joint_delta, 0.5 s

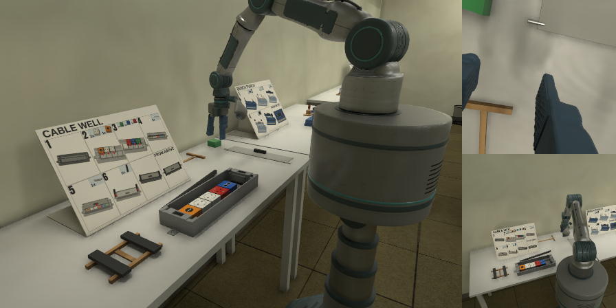R joints 2 63 82 1 36 -100, 658 -21 84, -1 1 -100, -99 -12 1, 60. Torso joints 296. Base. Camera -299 871 469, 67 -66 -34, -70 -71 0

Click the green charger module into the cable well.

R541607264496624479503 B500500500
